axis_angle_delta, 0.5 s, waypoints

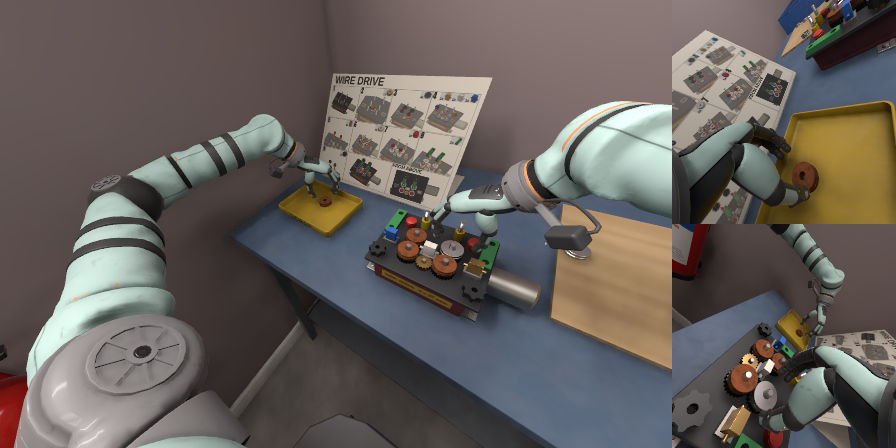R 489 53 110, 0 0 -100, 16 99 0, 48, tips 13 9 105, 20 69 105, 6 70 106. L 566 402 47, 0 0 -100, -71 70 0, 45, tips 13 -11 105, 20 -68 106, 6 -68 105. Base. Camera 190 52 417, 54 47 -70, 55 -83 -13

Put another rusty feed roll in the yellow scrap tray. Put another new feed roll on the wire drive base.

right position: 7.5 -9.4 0.6; rotation: 0.00 0.01 -1.00 15.2; gripper: 4.8; thumb: 0.0 -0.1 0.0; index: 0.0 0.1 0.0; middle: 0.0 0.0 0.0
left position: -3.6 -10.9 6.3; rotation: 0.00 0.00 -1.00 17.2; thumb: 0.0 0.0 0.0; index: 0.0 0.0 0.0; middle: 0.0 0.0 0.0
base: 0.0 0.0 0.0
